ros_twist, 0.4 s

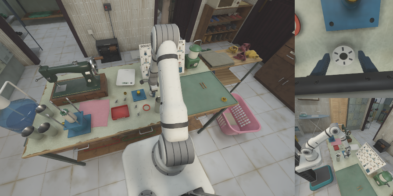R 567 -93 30, 0 0 -100, 100 -4 0, 66. Base. Camera -6 128 802, 56 -17 -81, -30 -96 0

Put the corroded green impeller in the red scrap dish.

twist: {linear: {x: -0.013, y: 0.071, z: 0.121}, angular: {x: 0.00, y: 0.00, z: 0.00}}
gripper: {position: 0.034}
cmd_vel: {linear: {x: 0.000, y: 0.000}, angular: {z: 0.000}}
